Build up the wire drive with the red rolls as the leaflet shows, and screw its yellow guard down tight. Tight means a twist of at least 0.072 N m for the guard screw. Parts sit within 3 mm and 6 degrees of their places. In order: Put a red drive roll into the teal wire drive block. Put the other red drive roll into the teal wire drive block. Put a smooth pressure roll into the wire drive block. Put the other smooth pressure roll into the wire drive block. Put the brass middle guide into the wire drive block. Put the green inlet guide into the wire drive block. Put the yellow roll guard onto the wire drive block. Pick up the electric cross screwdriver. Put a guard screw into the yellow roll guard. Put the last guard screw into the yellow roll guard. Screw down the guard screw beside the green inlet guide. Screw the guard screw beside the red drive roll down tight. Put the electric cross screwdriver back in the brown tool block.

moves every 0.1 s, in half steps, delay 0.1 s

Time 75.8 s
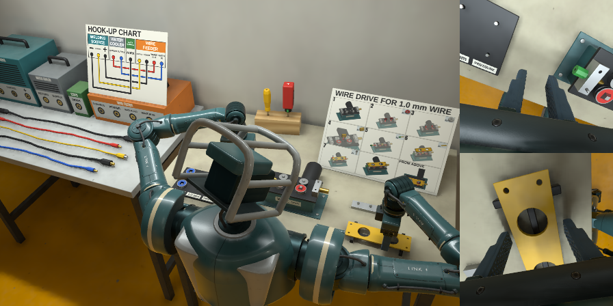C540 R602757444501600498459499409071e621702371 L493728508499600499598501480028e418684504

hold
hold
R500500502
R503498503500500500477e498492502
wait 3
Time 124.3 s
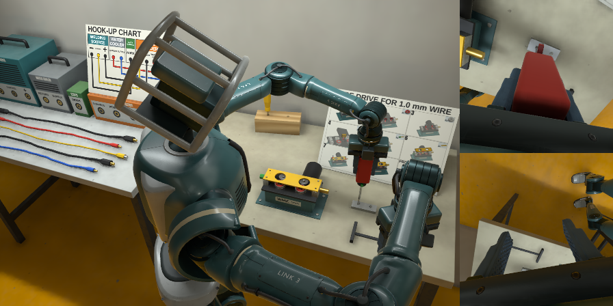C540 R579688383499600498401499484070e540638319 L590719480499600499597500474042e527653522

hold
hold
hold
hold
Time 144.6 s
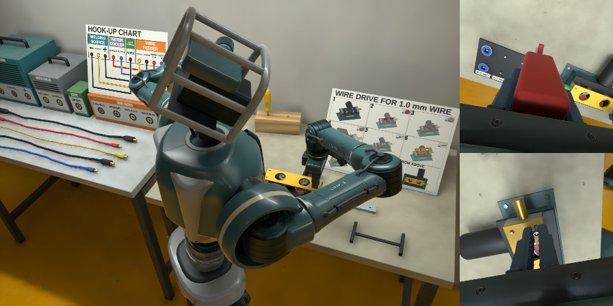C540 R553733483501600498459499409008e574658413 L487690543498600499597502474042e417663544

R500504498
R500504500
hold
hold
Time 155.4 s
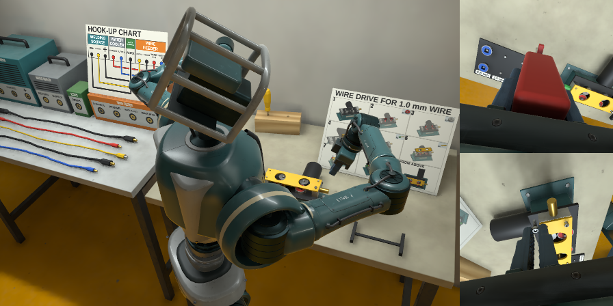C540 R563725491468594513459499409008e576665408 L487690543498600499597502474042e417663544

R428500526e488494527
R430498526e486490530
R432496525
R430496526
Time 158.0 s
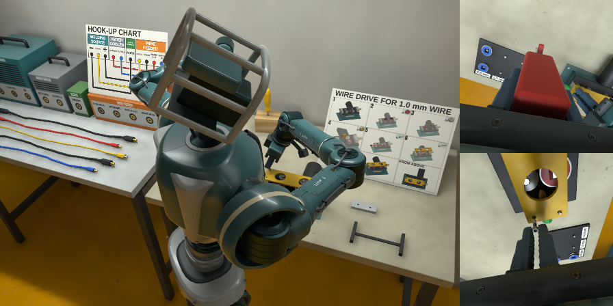C540 R516731509468594513459499409008e560667430 L487690543498600499597502474042e417664544

R500508500
hold
R500504500
R500504500
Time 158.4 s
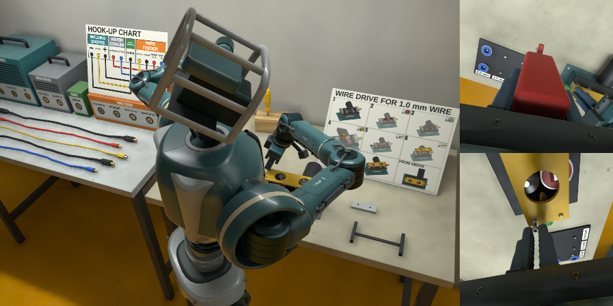C540 R516732509468594513459499409008e560668430 L487690543498600499597502474042e417664544

R500504500
hold
hold
hold
hold
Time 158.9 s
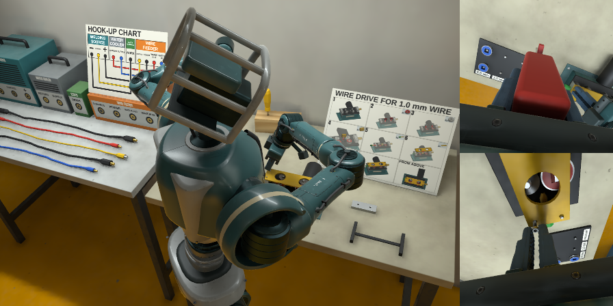C540 R516733509468594513459499409008e560668430 L487690543498600499597502474042e417664544

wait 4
R500502500
R500504500
R500506500
R500506500
R500510500
R500512500
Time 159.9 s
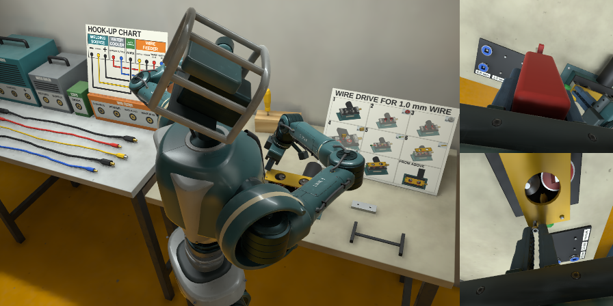C540 R516733509467594513459499409008e559669431 L487689543498600499597502474042e417664544

hold
hold
hold
hold
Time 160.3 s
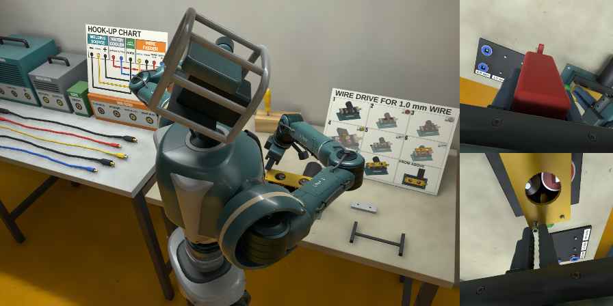C540 R516733509467594513459499409008e559669431 L487690543498600499597502474042e417664544

hold
hold
hold
R500508500
R500506498
R500504498
R500502498
R500500498
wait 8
R500502498
hold
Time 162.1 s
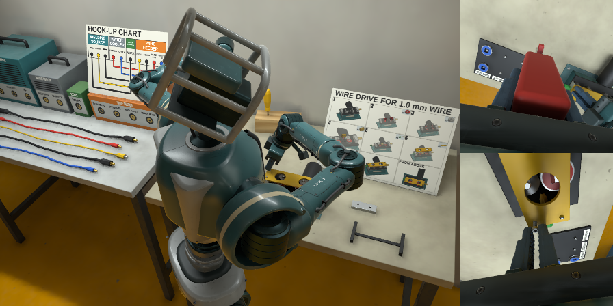C540 R516733509468594513459499409008e560668430 L487690543498600499597502474042e417664544

R498504500
R498504500
hold
R498502498
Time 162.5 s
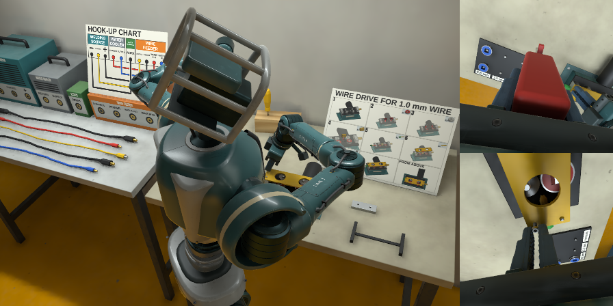C540 R516734509468594513459499409008e559669430 L487690543498600499597502474042e417664544

hold
hold
hold
hold
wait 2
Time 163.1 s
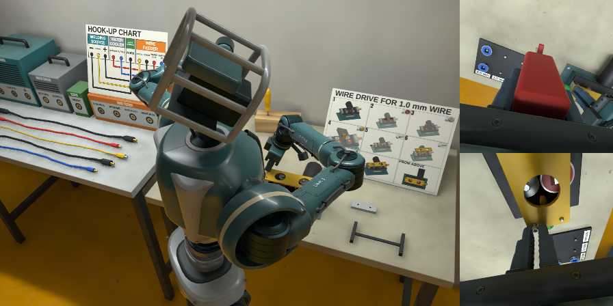C540 R516734509468594513459499409008e560669430 L487690543498600499597502474042e417664544

hold
hold
R498502500
R498504502500500500511
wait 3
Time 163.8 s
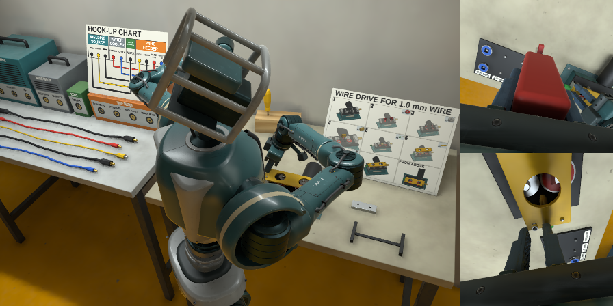C540 R516734509468594513459499409019e559669431 L487690543498600499597502474042e417664544

hold
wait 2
R503480497
R509460494
R523448483
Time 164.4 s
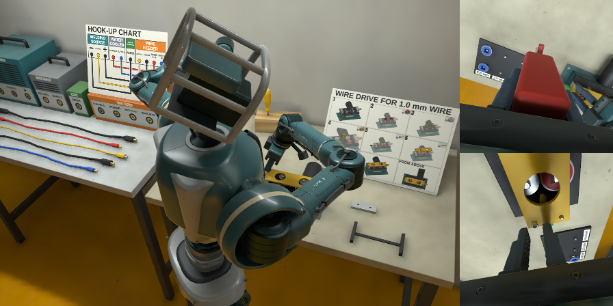C540 R517730509468594513459499409019e560667430 L487690543498600499597502474042e417664544

R536450469
R555466453
R571484439
R578496436
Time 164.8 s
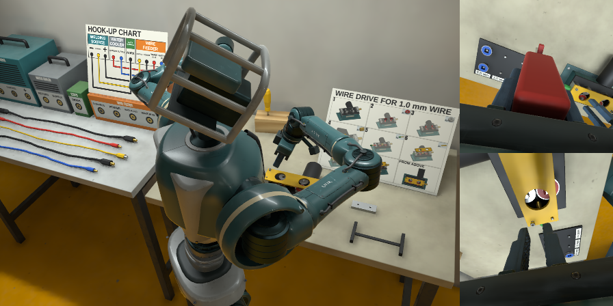C540 R527723500468594513459499409019e570663420 L487690543498600499597501474042e417664544

R578496436
R576494438
R574494438
R576494436
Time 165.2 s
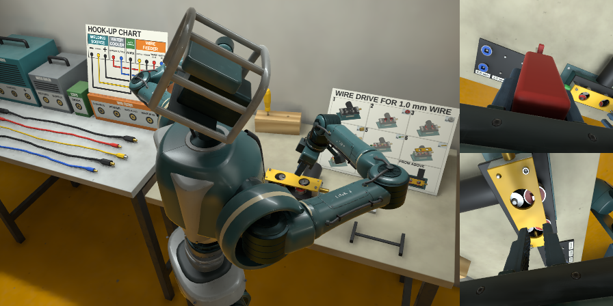C540 R544722486468594514459499409019e578662404 L487690543498600499597501474042e417664544

R574494436
R576494436
R576496436
R576496436
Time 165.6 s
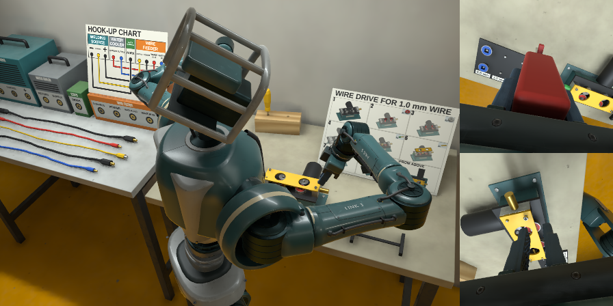C540 R560721473468594514459499409019e583662389 L487690543498600499597501474042e417664544

R576496434
R574496435e507490437
R572496437 Le500498500
R564496447
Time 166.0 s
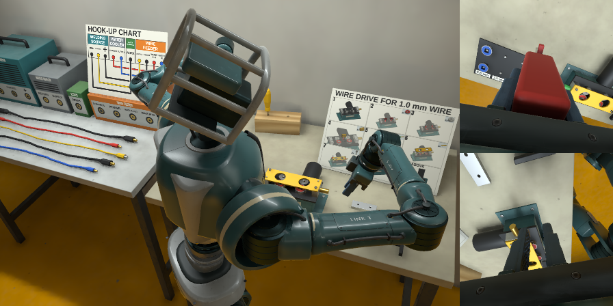C540 R575720459468594513459499409019e584660376 L487690543498600499597502474042e418664544

R552498458
R536502469
R525498482
R510498492
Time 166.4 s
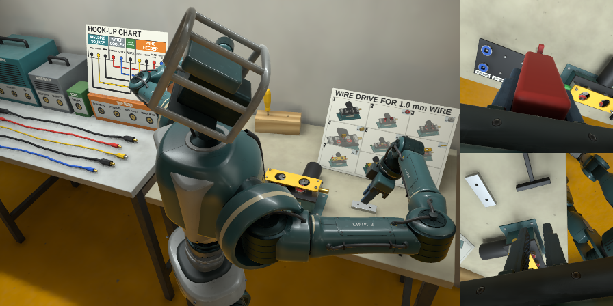C540 R584719452468594513459499409019e584660371 L487690543498600499597502474042e417663544

hold
R500500500
hold
L502498498
L511498485
L526498470
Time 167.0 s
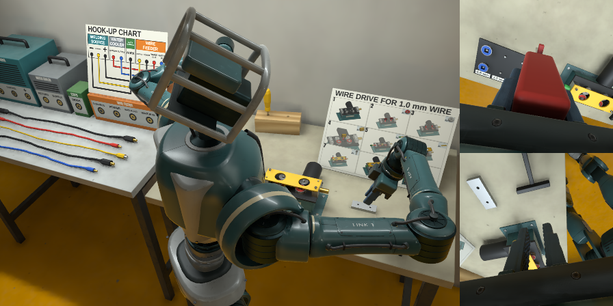C540 R584719452468594513459499409019e584660371 L488690542498600499597501474042e418663544

L543498452
L554498439
L559498434
L559500434
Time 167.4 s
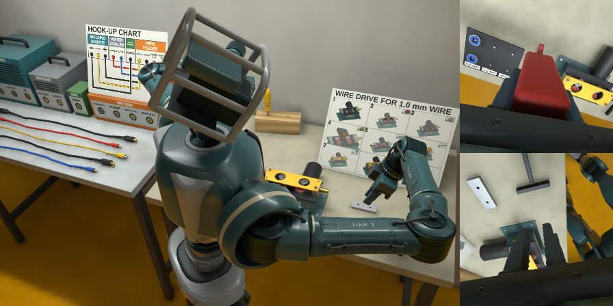C540 R584719452468594513459499409019e584660371 L498690530498600500597502474042e429656550

L559500434
L559498432
L559496432e594454516
L557496434
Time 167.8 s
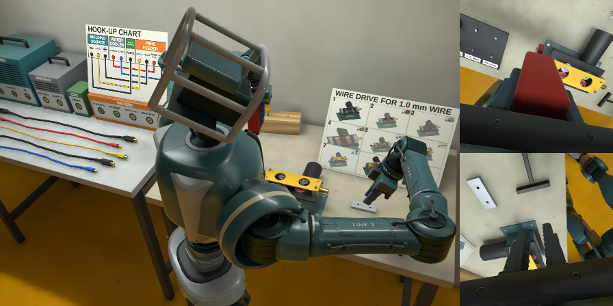C540 R584719452468594513459499409019e584660371 L511690516498600499597502474042e448648556

L548504446
L534516460
L519520475
L511516485
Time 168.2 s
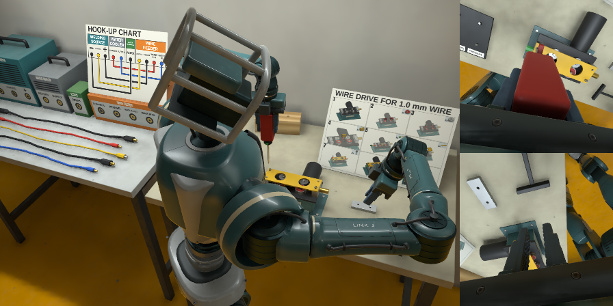C540 R584719452468594513459499409019e584660371 L518693507498600499597502474042e461644556

hold
L502500498
hold
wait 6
L498502500
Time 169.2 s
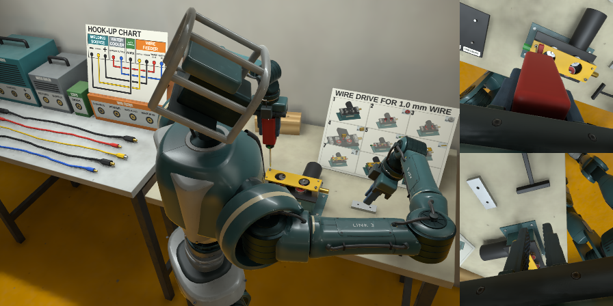C540 R584719452468594513459499409019e584660371 L519694506498600499597502474042e462644556

L498506502
L497508503
L498506502
hold
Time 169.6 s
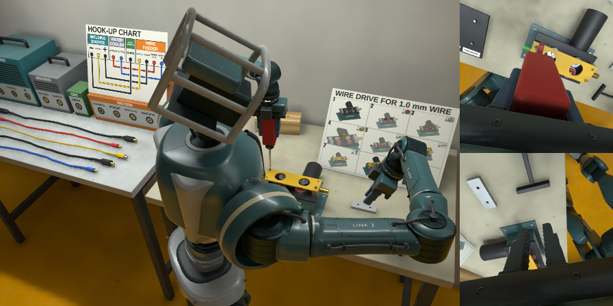C540 R584719452468594513459499409019e584660371 L518695507498600499597501474042e461645556

L500500500
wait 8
L500500498
L500502498
L500504500
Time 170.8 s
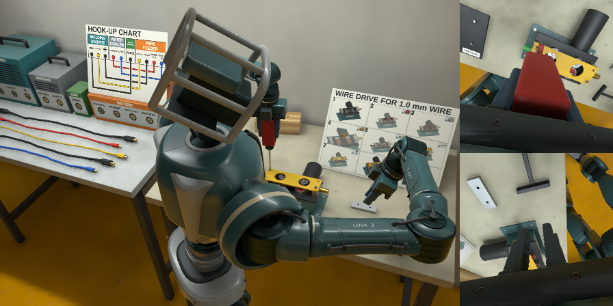C540 R584719452468594513459499409019e584660371 L518696506498600499597502474042e461645556

L500504500
L498504500
L498504500
hold
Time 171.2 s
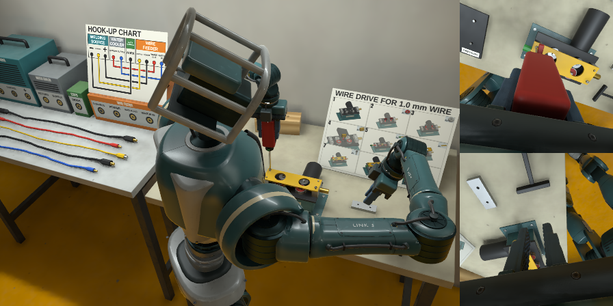C540 R584719452468594513459499409019e584660371 L518697506499600499597501474042e461645556

L498506502
hold
hold
hold
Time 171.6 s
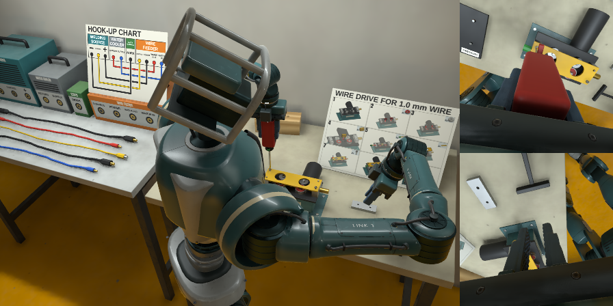C540 R584719452468594513459499409019e584660371 L518697506499600499597501474042e461645556

hold
hold
hold
hold
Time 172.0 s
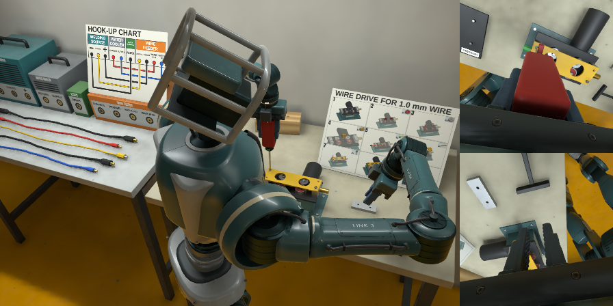C540 R584719452468594513459499409019e584660371 L518697506499600499597501474042e461645556

hold
hold
hold
hold
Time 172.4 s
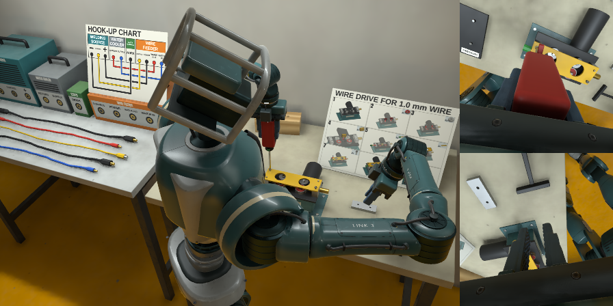C540 R584719452468594513459499409019e584660371 L518697506499600499597501474042e461645556

hold
hold
hold
hold
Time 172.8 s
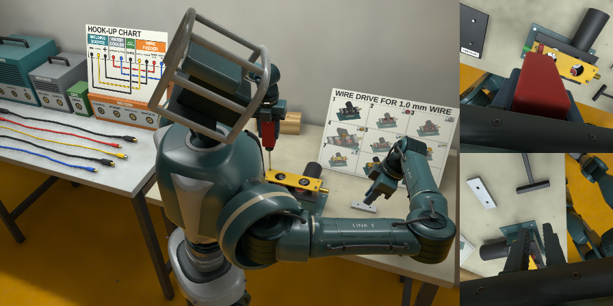C540 R584719452468594513459499409019e584660371 L518697506499600499597501474042e461645556

hold
hold
hold
hold
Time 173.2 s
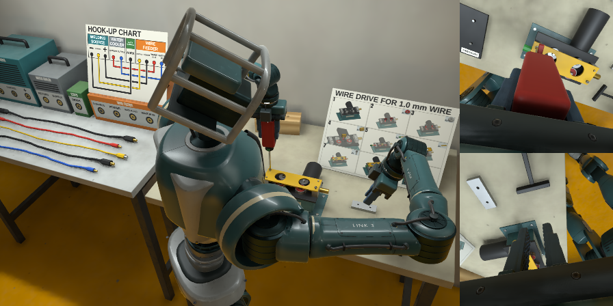C540 R584719452468594513459499409019e584660371 L518697506499600499597501474042e461645556

hold
L500504500
hold
hold
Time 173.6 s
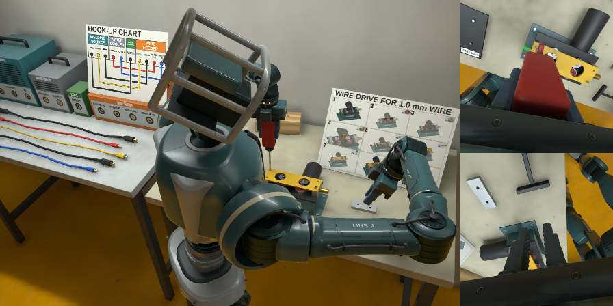C540 R584719452468594513459499409019e584660371 L518697506498600499597501474042e461645556

hold
hold
hold
hold
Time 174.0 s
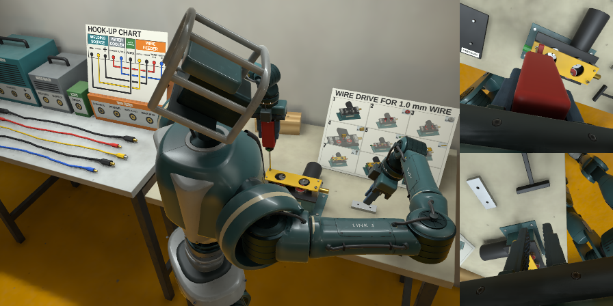C540 R584719452468594513459499409019e584660371 L518697506498600499597501474042e461645556

hold
hold
hold
hold
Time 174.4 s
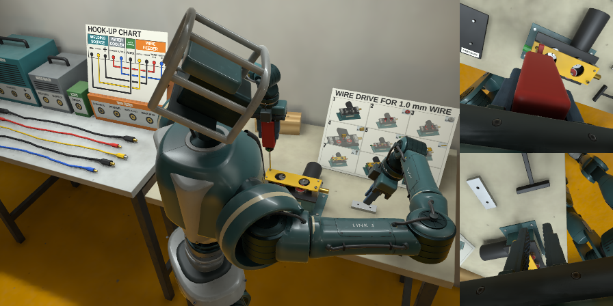C540 R584719452468594513459499409019e584660371 L518697506498600499597501474042e461645556

L498504500
hold
hold
L498506500
hold
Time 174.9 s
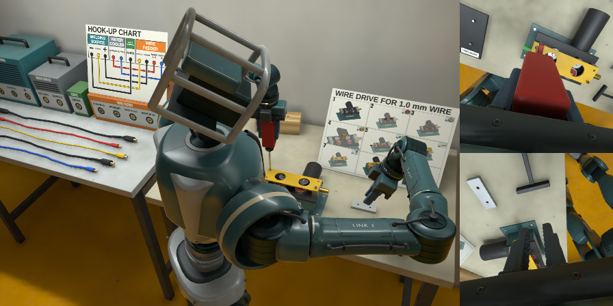C540 R584719452468594513459499409019e584660371 L518697506499600499597501474042e461645556

hold
L500508500
hold
hold
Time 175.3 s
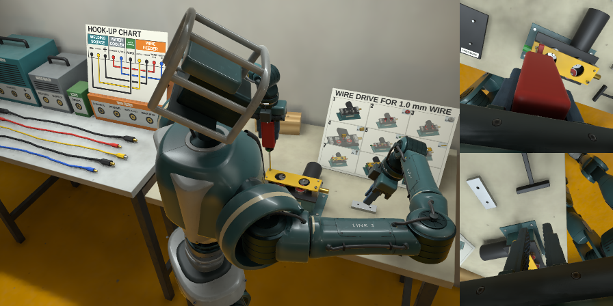C540 R584719452468594513459499409019e584660371 L518697506499600499597501474042e461645556

hold
hold
hold
hold
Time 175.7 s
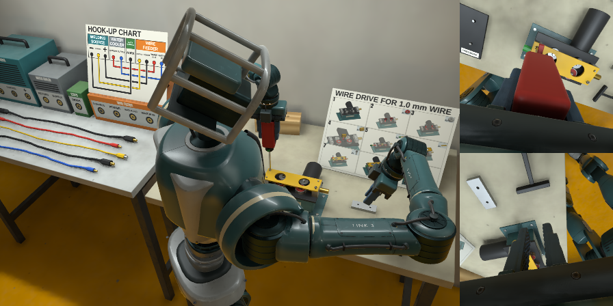C540 R584719452468594513459499409019e584660371 L518697506499600499597501474042e461645556

hold
hold
hold
hold
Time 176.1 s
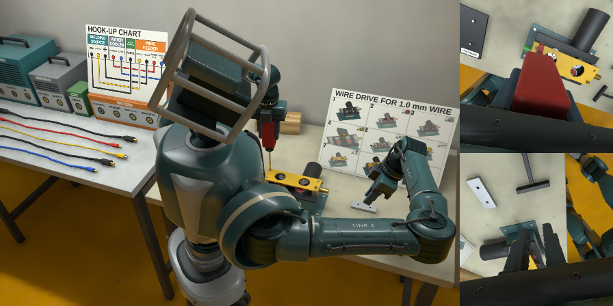C540 R584719452468594513459499409019e584660371 L518697506499600499597501474042e461645556

hold
hold
hold
hold
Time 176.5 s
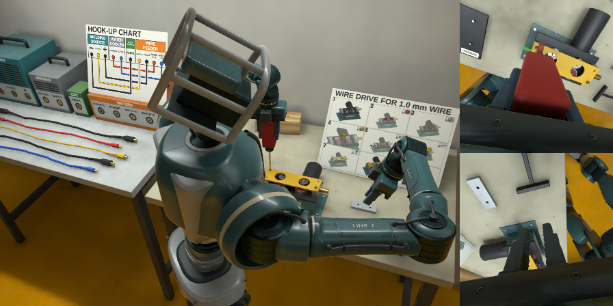C540 R584719452468594513459499409019e584660371 L518697506499600499597501474042e461645556

hold
hold
hold
hold
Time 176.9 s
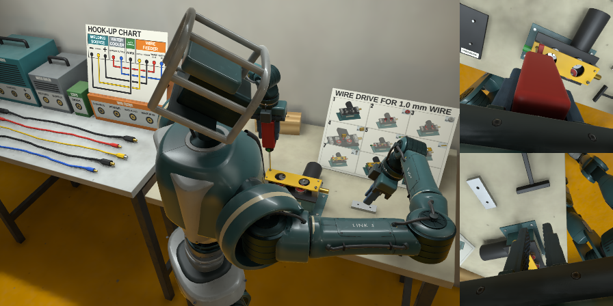C540 R584719452468594513459499409019e584660371 L518698506499600499597501474042e461645556

hold
hold
hold
hold
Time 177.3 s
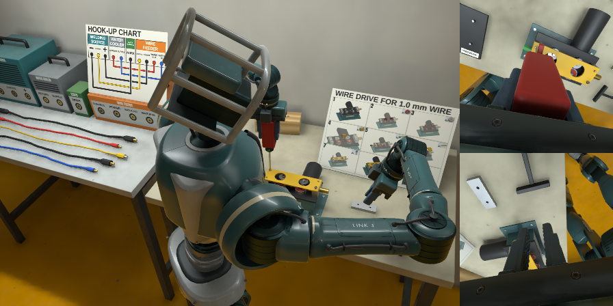C540 R584719452468594513459499409019e584660371 L518698506499600499597501474042e461645556

hold
hold
hold
hold
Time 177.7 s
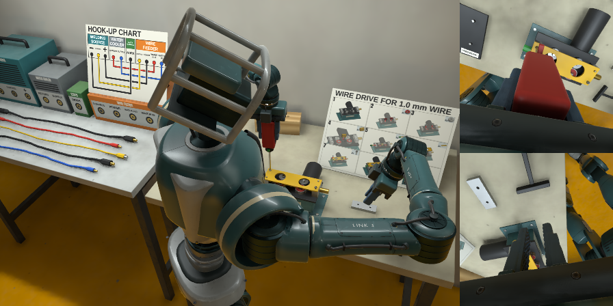C540 R584719452468594513459499409019e584660371 L518698506499600499597501474042e461645556

hold
hold
hold
hold
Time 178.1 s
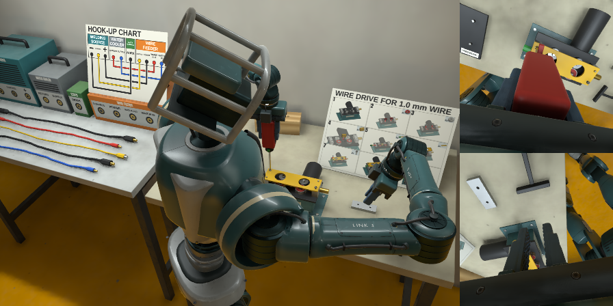C540 R584719452468594513459499409019e584660371 L518698506499600499597501474042e461645556

hold
hold
hold
hold
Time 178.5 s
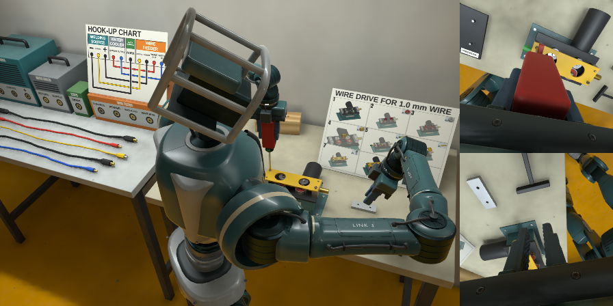C540 R584719452468594513459499409019e584660371 L518698506499600499597501474042e461645556

hold
L498504500
L498506500
hold
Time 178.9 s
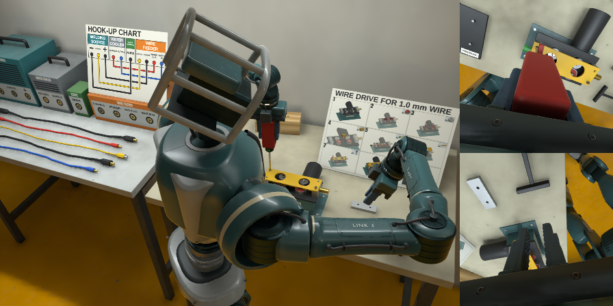C540 R584719452468594513459499409019e584660371 L518698506499600499597501474042e461645556

hold
hold
hold
L500508500
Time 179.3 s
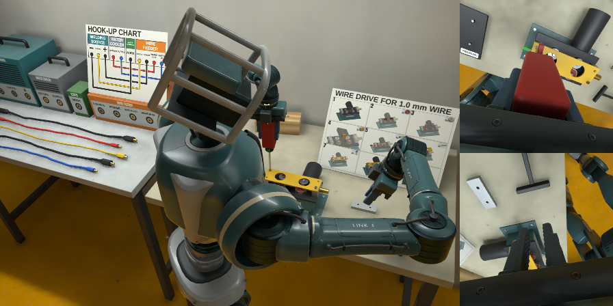C540 R584719452468594513459499409019e584660371 L518698506499600499597501474042e461646556

hold
hold
hold
hold
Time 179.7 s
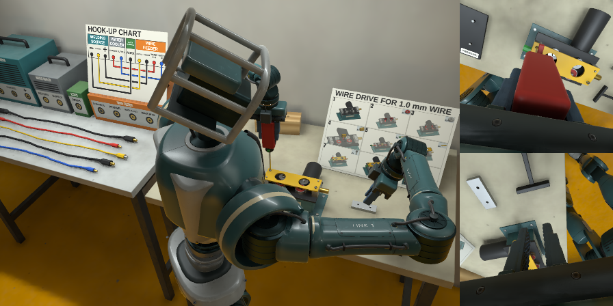C540 R584719452468594513459499409019e584660371 L518698506498600499597501474042e461645556

L498506500500500500500
hold
hold
hold
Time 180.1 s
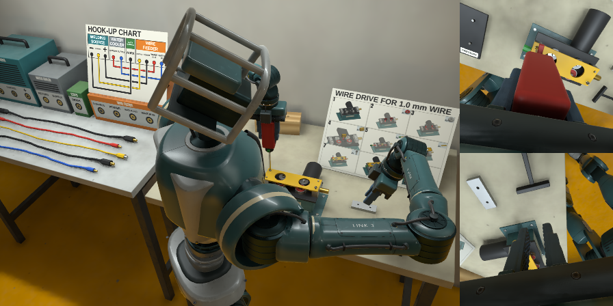C540 R584719452468594513459499409019e584660371 L518698506499600499597501475042e461646556

hold
hold
hold
hold
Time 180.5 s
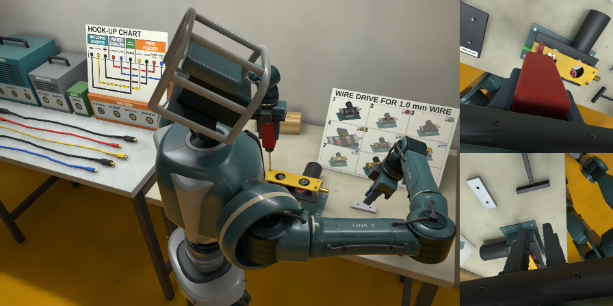C540 R584719452468594513459499409019e584660371 L518698506499600499597501477042e461646556

hold
hold
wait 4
L500492500
L500478500
